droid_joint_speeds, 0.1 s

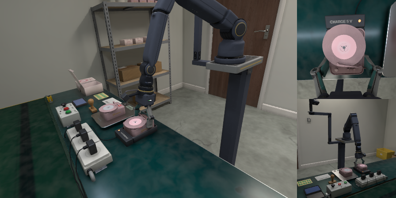R joints 20 55 5 104 -8 8 -10, 555 -115 40, 22 -1 -98, 0 -100 1, 87. Camera 861 389 407, -52 -75 -41, -80 60 -8

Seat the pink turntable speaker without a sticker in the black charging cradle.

[0.00, 0.00, 0.00, 0.00, 0.00, 0.00, 0.00, 0.00]
